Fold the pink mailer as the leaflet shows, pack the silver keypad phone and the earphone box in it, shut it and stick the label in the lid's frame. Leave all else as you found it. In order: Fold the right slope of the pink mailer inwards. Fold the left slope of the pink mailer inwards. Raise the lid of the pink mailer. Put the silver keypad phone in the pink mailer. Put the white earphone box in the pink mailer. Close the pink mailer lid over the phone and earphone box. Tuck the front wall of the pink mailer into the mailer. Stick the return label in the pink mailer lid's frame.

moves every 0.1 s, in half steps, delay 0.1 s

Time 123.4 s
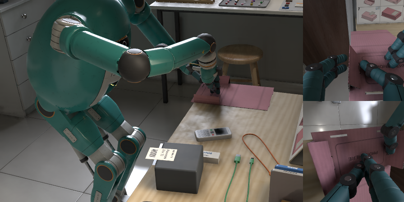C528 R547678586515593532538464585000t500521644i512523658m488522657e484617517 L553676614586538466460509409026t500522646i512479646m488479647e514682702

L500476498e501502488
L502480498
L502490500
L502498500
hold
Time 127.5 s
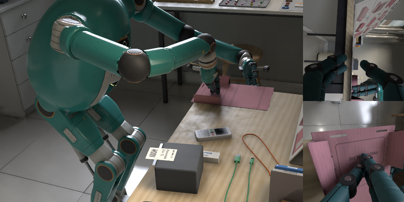C528 R547678586515593532538464585000t500521644i512523658m488522657e484617517 L591682610498498400500400502026t500522646i512479646m488479647e532666707

L496504479e496512483
L499502490
L500502496
hold
hold
L498502496
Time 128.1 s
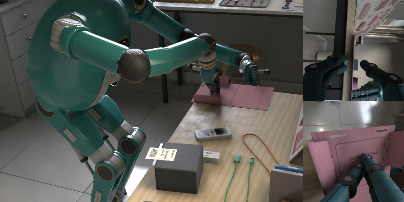C528 R547678586515593532538464585000t500521644i512523658m488522657e484617517 L591682606498498400500400502026t500522646i512479646m488479647e531668705

L497504492e495508491
L495504487
L496500483e493510487
L496500483
L496502485
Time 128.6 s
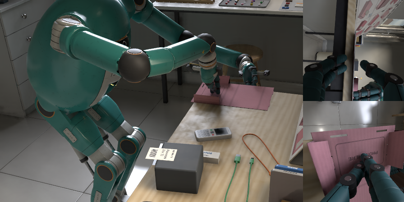C528 R547678586515593532538465585000t500521644i512523658m488522657e484617517 L590683604498498400500400502026t500522646i512479646m488479647e530669703

L497502490
L499502494
L498500496m500499500
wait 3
Lt500495500i500504500m500504500
hold
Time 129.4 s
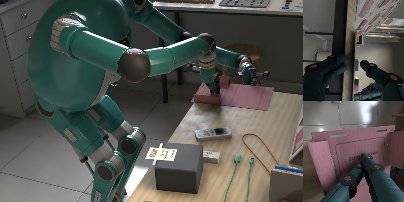C528 R547678586515593532538465585000t500521644i512523658m488522657e484617517 L589683602498499400500400501026t500522646i512479646m488479646e530670702

Lt500495500i500504500
Lt500495500i500504500m500504500
Lt500495500i500504500m500504500
Lt500495500i500504500m500504500
Lt500495500i500504500m500504500
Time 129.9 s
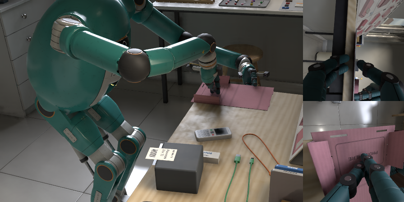C528 R547678586515593532538464585000t500521644i512523658m488522657e484617517 L589683602498499400500400501014t500514646i512484646m488483646e530670702

Lt500495500i500504500m500504500
Lt500499500i500504500m500504500
Li500505500m500504500
Li500505500m500504500
Li500505500m500504500
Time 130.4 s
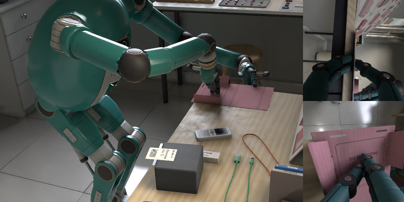C528 R547678586515593532538464585000t500521644i512523658m488522657e484617517 L589683602498499400500400501005t500511646i512491647m488488646e530670702

Li500504500m500504500
Li500503500m500504501
Li500501500m500504501
Lm500504501
Lt500496499i500503499m500501499
Lt500493497i500505498m500503498
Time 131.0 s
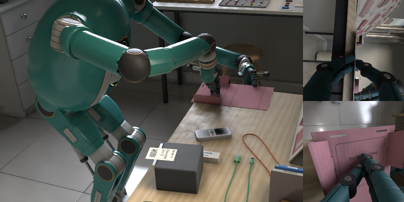C528 R547678586515593532538465585000t500521644i512523658m488522657e484617517 L589683602498499400500400501001t500512646i512494647m488493647e530670702

Lt500490496i500508497m500505497
hold
Li500508496
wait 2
L500500498
L500496498498500496500
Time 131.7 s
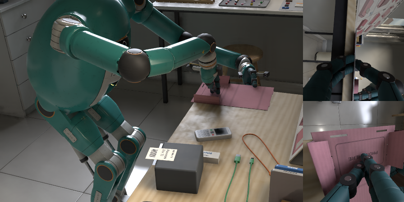C528 R547678586515593532538464585000t500521644i512523658m488522657e484617517 L589683601498499400500400501000t500509645i512495646m488494646e530670701

L500490500495500489500
L500488500494500485500
L500484498494500481500t500493497i500507497m500503499
L498482500492500479500t500495498i500506498m500502499
L498478502489500475500t500494498m500503499
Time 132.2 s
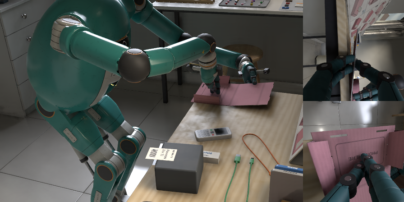C528 R547678586515593532538464585000t500521644i512523658m488522657e484617517 L588679601497493400485401507000t500509645i512495647m488493646e529671701

L496476502489500471500t500495498
L494476501489500471500
L494474503487500468500
L492474503486500466500
L491474505486500466500t500494497i500507497m500505498
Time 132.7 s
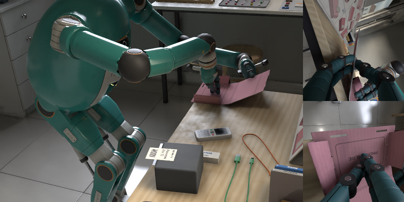C528 R548678586515593532538464585000t500521644i512523658m488522657e484617517 L586672602494483402457412518000t500509645i512495647m488493646e527674698

L489474507486500466500t500493497
L487476507487500468500i500508496m500506497
L483476508487500468500
L483476508486500466500t500493497
L481478508486500466500m500506498
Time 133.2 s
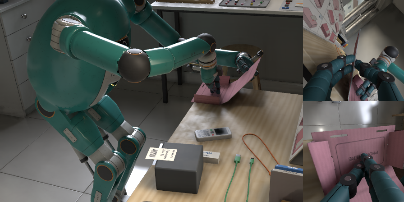C528 R548678586515593532538464585000t500521644i512523658m488522657e484617517 L582665604487474404431433528000t500509645i512496646m488493646e524676697

L481482508486500466500
L479484508488502466500e498502498
L477484508488502466500
L477484508487500468500
L477486508487500470500
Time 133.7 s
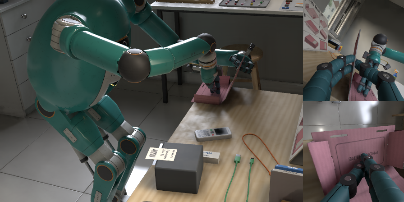C528 R548678586515593532538464585000t500521644i512523658m488522657e484617517 L576661607478469407415459534000t500509645i512496646m488493646e523677696

L479490506487500472500
L481492506488502477500
L485494504492502481500
L488496503494500485500
L492498501495500489500
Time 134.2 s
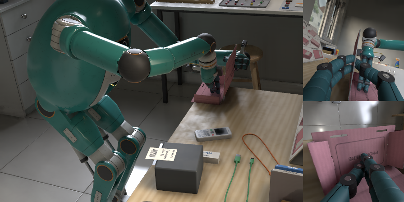C528 R548678586515593532538464585000t500521644i512523658m488522657e484617517 L571659609470467411409483537000t500509645i512496646m488493646e522679695

hold
hold
L502502498502500504500t500495498i500506498m500505499
L506504497503500508500t500498499i500502499m500502499
L511504495506500515500t500501500i500499500m500499500
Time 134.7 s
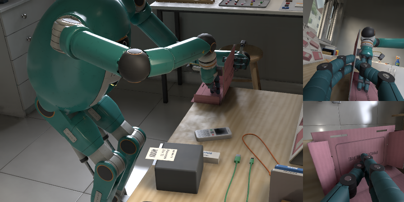C528 R548678586515593532538464585000t500521644i512523658m488522657e484617517 L571659609470466411408484537000t500509645i512495647m488493647e521679695

L515506492508500519500t500502500i500498500m500498500
L517508492510500523500t500503500i500497500m500496500
L517510492509500525500t500504500i500496500m500495500
L517510492510500523500t500508500i500490500m500492500e507494509
L517508494510500521500t500506500
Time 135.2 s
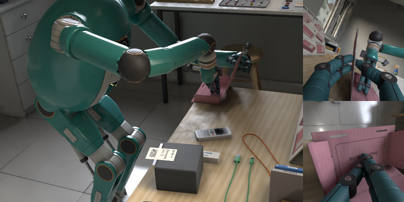C528 R548678586515593532538464585000t500521644i512523658m488522657e484617517 L575661607476468408414464535007t500513645i512491647m488488646e522678695

L514506498508500519500
L512506499504500515500
L510504505
L507502511i500499500
L510500519
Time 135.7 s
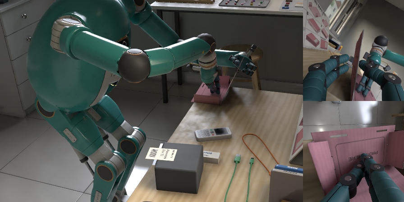C528 R548678586515593532538464585000t500521644i512523658m488522657e484617517 L578662607480469407419452533018t500519645i512483647m488483647e524677696

L511500525
L511502525
L508502521
L506500515
L507500511
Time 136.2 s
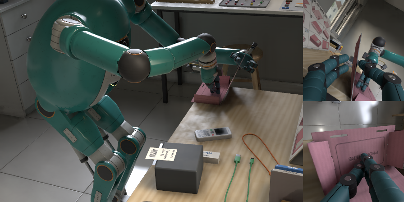C528 R548678586515593532538464585000t500521644i512523658m488522657e484617517 L580662613480469407419452533019t500519645i512483647m488483647e524676699

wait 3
R498510500
R498508500
R500508498
R500508496
R499506494
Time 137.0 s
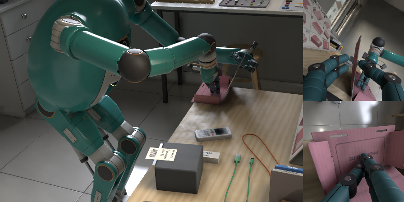C528 R548678586515594532538465585000t500521644i512523658m488522657e484617517 L581662614480469407419452533019t500519645i512483647m488483647e525675699

R499506492
R501506490m500487498
R501506488i500490499m500487498
R500508484
R500506482i500490499
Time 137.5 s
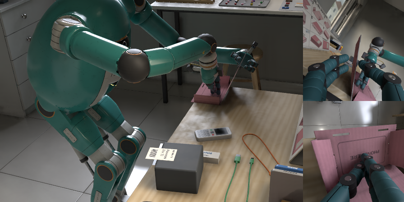C528 R548678585514594532538465585000t500521644i512525658m488523658e483617517 L581662614480469407419452533019t500519645i512483647m488483647e525675699

R500506480m500487498
R501506476
R501506472
R501506470
R501506470
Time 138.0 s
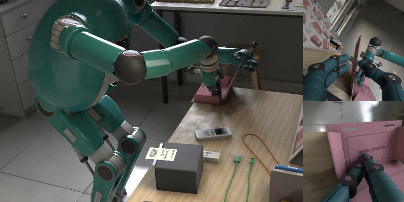C528 R548678579514594532538465585000t500521644i512525658m488523658e481617515 L581662614480469407419452533019t500519645i512483647m488483647e525675699

R503506470
R503508472
R501506474
R501506476
R500506482
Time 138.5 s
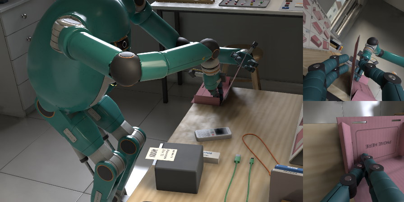C528 R548678572514594532538465585000t500521644i512525658m488523657e478617512 L581662614480469407419452533019t500519645i512483647m488483647e525675699

R501506486
hold
hold
hold
R498504504
R495502510
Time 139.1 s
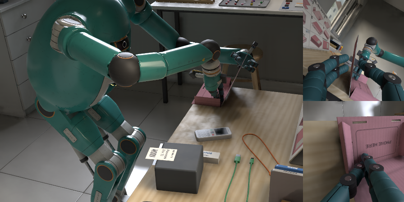C528 R548678571514594532539465585000t500521644i512524658m488523657e478617512 L581662614480469407419452533019t500519645i512483647m488483647e525676699

R494500519
R495496528500500500500i500490499m500487498
R497496532504498498500
R501500532506496497500
R499502532506496497500i500489498
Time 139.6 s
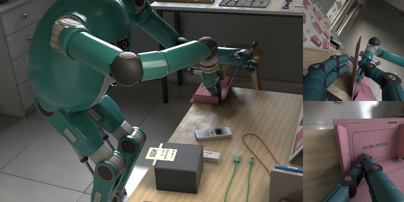C528 R547678577515593534538463585000t500521644i512524658m488522657e479617513 L581662614480469407419452533019t500519645i512483647m488483647e525676699

R497502530506498497500i500488498
R497502526506498497500i500490498
R498502522i500488498
R498500518504498498500i500487498
R499500512
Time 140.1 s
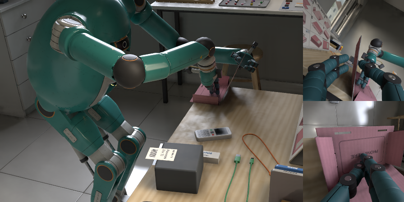C528 R547678585516591538535458584000t500521644i512522657m488522657e480620514 L581662614480469407419452533019t500519645i512483647m488483647e525675699

R499500506
R500500502
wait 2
R500502500
R500506500
R500508502
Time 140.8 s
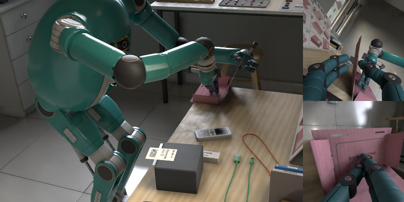C528 R547678586516590539534457584000t500521644i512522657m488522657e480620514 L581662614480469407419452533019t500519645i512483647m488483647e525675699

R500508500
R500510500
R500500500
hold
hold
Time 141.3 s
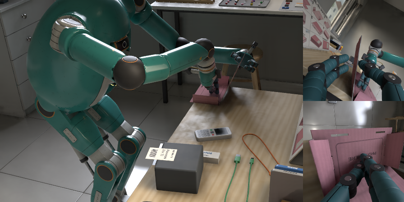C528 R547679586517590540534457584000t500521644i512522657m488522657e480621514 L581662614480469407419452533019t500519645i512483647m488483647e525676699

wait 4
R500504500
R500506500
R500508500
R500508500
R500508500
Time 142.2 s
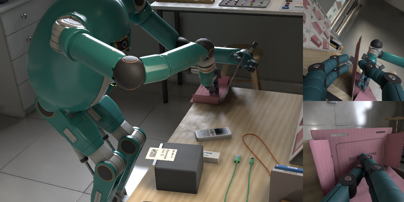C528 R547679586517590540534457583000t500521644i512522657m488522657e480621514 L581662614480469407419452533019t500519645i512483647m488483647e525675699

hold
R500508498
R501510494
R501510488
R502508484
R502508480i500487498m500488498
R501510476
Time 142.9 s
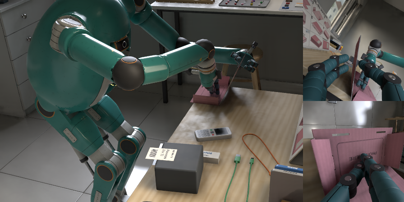C528 R547679585517590540534456583000t500521644i512523657m488522657e479621514 L581662614480469407419452533019t500519645i512483647m488483647e525676699

R501510474
R501510472i500487498m500487498
R501510472m500486498
R501510474
R501510474m500486498
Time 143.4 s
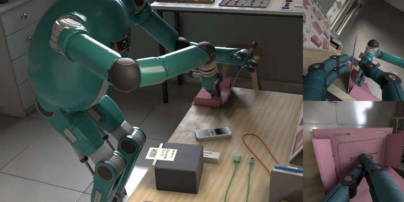C528 R548679578517590541534456583000t500521643i512524658m488523658e477621512 L581662614480469407419452533019t500519645i512483647m488483647e525675699

R501510476m500487498
R502510480
R502510484498500502500
hold
hold
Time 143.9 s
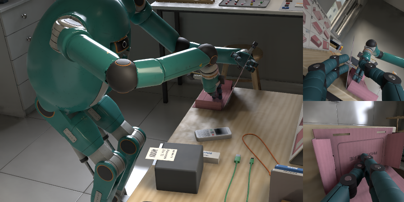C528 R548679575517590541533456583000t500521643i512524658m488523658e475621511 L581662614480469407419452533019t500519645i512483647m488483647e525676699

hold
R496496496
R496478498
R496452502m500487498
R494432499498500500500m500487498
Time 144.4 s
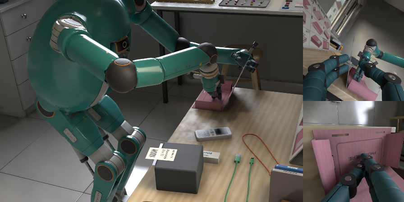C528 R547677574516590540534457584000t500521643i512522657m488522657e475620510 L581662614480469407419452533019t500519645i512483647m488483647e525676699

R490438481492494501500
R488454461486490502500
R486472442481486504500
R487484430477482504500e491468493
R488490428475482505500
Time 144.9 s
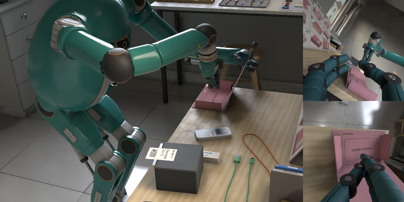C528 R544663564512595530527467591000t500521644i512522657m488522657e473610508 L581662614480469407419452533019t500519645i512483647m488483647e525676699

R488492428475482505500
R489492430477482504500
R491492433479482504500
R491498433481484504500
R493506431485484504500
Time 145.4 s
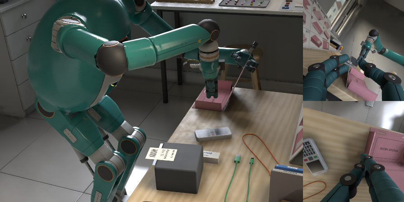C528 R541661546505599513513486598000t500521644i512522657m488522657e471606507 L581662614480469407419452533019t500519645i512483647m488483647e525676699

R494510429488484503500e485492492
R491512431490486503500
R493512435492486503500
R494514445492488503500
R498508462494492501500
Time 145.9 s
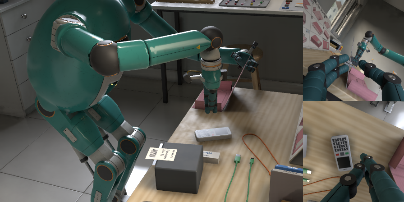C528 R539664525501600502497498600000t500521644i512522657m488522657e466605504 L581662614480469407419452533019t500519645i512483647m488483647e524675699

R499506474496494502500
R500504486
hold
R500500500498500500500
hold
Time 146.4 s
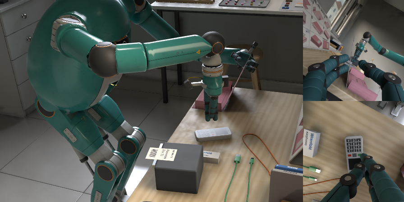C528 R539665520500600499493501600000t500521644i512522657m488522657e466606504 L581662614480469407419452533019t500519645i512483647m488483647e525675699

hold
Rt500515490i500492499m500492499
Rt500501500i500501500m500501500
Rt500470511i500520499m500520499
Rt500436512i500537494m500533495
Rt500413504i500541492m500545491
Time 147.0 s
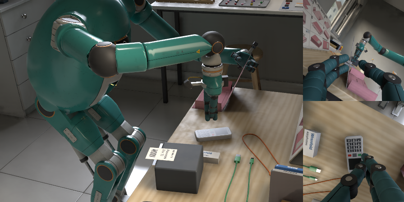C528 R539665520500600498493502600005t500508649i512532657m488531657e466605504 L581662614480469407419452533019t500519645i512483647m488483647e525675699

Rt500430493i500536490m500532492
Rm500523492
Rt500482492
Ri500504498
R500502500t500502498i500497499m500498499
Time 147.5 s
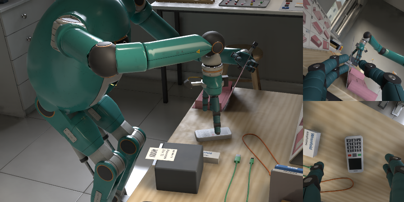C528 R539665520500600498493502600126t500427647i512573648m488571648e466605504 L581662614480469407419452533019t500519645i512483647m488483647e525675699

R500508500t500512500i500489500m500489500
R500514502t500514500i500489500m500488500
R500520504502500500500t500511500i500490500m500489500
R502526504t500507499i500490499m500490499
R504528502t500505500i500490500m500489500
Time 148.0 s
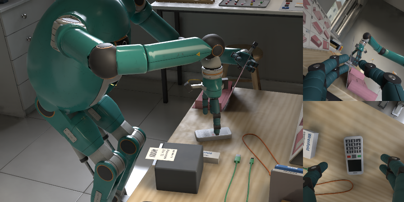C528 R539668521500600499493501600102t500440646i512560647m488559647e466608504 L581662614480469407419452533019t500519645i512483647m488483647e525675699

R502528502t500504500i500489500m500489500
R500526502502500500500t500505500i500488500m500488500
R500522502t500507500i500489500m500490500
R500516502t500508500i500496500m500495500
R498512500t500509500i500496500m500497500
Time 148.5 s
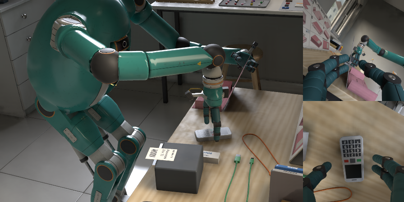C528 R539675521500600500493500600080t500447646i512545647m488544647e467610504 L581662614480469407419452533019t500519645i512483647m488483647e525675699

Rt500502500i500499500m500499500
R500502500i500495500m500495500
Rt500500499i500499500m500499500
Rt500504500
Rt500505500
R500502500i500497499m500498499
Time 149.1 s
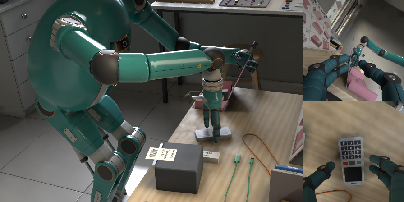C528 R539677521500600500493500600069t500454645i512540647m488540647e467611504 L581662614480469407419452533019t500519645i512483647m488483647e525675699

R500506500i500501500m500501500
R500508500i500501500
R500508500
R500508500
R500508502
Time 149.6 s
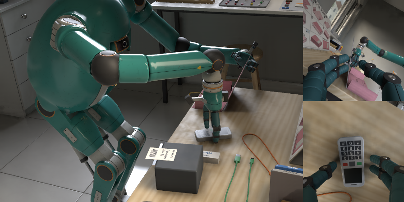C528 R539678521500600500493500600066t500457646i512541647m488541647e467612504 L581662614480469407419452533019t500519645i512483647m488483647e525675699

R498506502
R500500500
hold
hold
hold
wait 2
